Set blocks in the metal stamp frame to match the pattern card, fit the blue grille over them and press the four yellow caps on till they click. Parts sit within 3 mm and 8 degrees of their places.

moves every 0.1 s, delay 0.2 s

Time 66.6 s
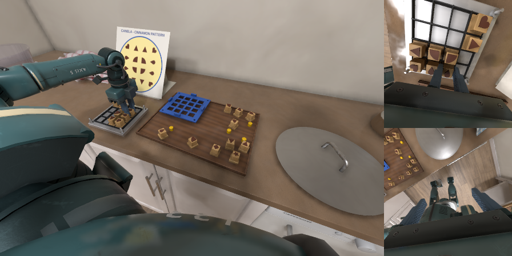C544 R572501268499600500579500439110e588474200 L436601377500600501536499593025e393541315 E537544

L532479482499486499500
L546489473499480500511
L552496470500477500500
L554501468500476500500
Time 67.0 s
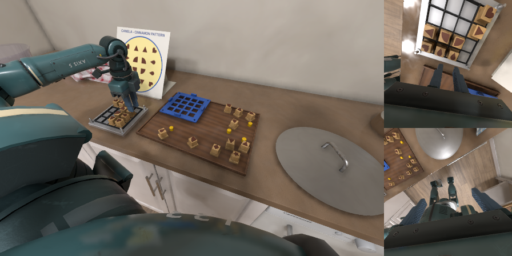C544 R572501268499600500579500439110e588474200 L445591372500600501523499597025e394541315 E537544

L554502468499476499500
L554502468499476499500
L554502468499476500500e528494526
L554502469500476500500e534492528
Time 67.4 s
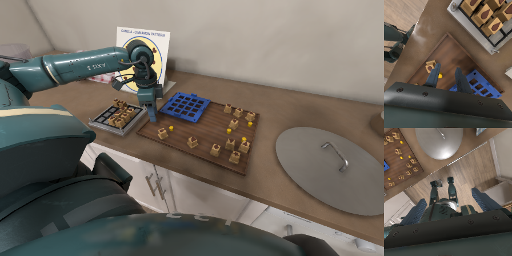C544 R572501268500600500579500439110e588474200 L468591358500600501488499599036e400540322 E537544

L554502469500476499500e538492528
L548503472499479499500
L538506478499485499500
L525508485500491500500
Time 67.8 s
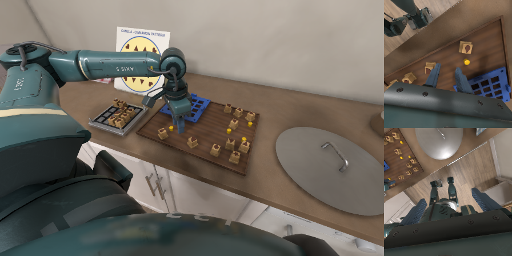C544 R572501268499600500579500439110e588474200 L491592344500600501455499589036e414537334 E537544

L513507492
L506504497500499499500
L502502500
L500501500
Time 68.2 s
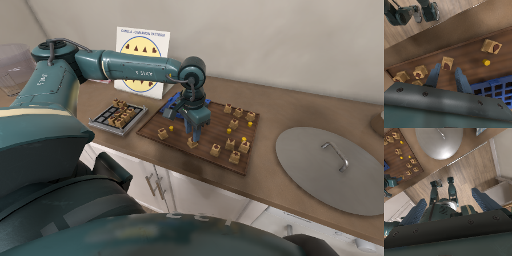C544 R572501268499600500579500439110e588474200 L501595338500600500445500583036e425536340 E537544

hold
hold
hold
L499506500
L498512499499499501500
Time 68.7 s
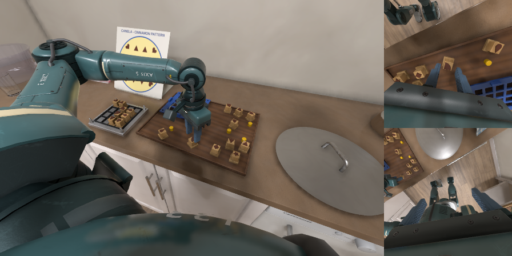C544 R572501268499600500579500439110e588474200 L501596338501600500445500583036e425537340 E537544

L498515499
L500513499500500500500
L500509500
L500504500500500500477
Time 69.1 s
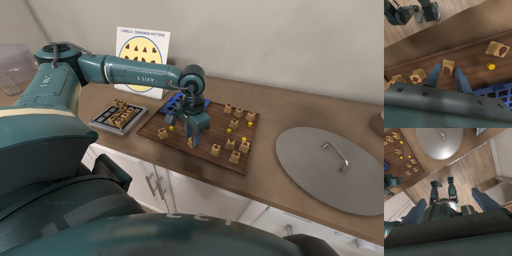C544 R572501268499600500579500439110e588474200 L500601338500600500444500583036e425538340 E537544

hold
L500500500
hold
hold
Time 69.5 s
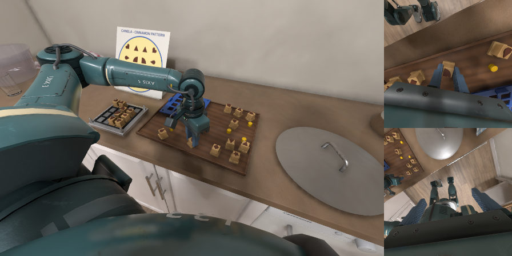C544 R572501268499600500579500439110e588474200 L500602338500600500444500583023e426539340 E537544

hold
L500498500
L500487500
L498474501500501500500
L487467507500505500500
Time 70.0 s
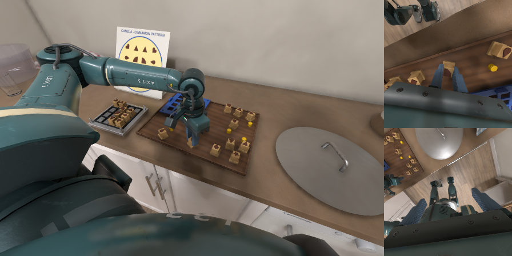C544 R572501268499600500579500439110e588474200 L500601338500600500444500583022e426539340 E537544

L475466515500509500500
L462479522500513500500
L453493526500517500500
L449500528500518501500
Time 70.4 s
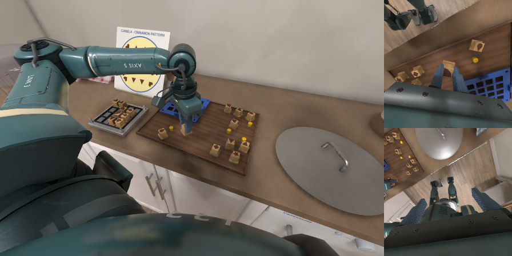C544 R572501268499600500579500439110e588474200 L493588343500600500452500588022e419536337 E537544

L449501528500518501500
L449500528500518500500
L449500528500519500500
L449500528501519501500
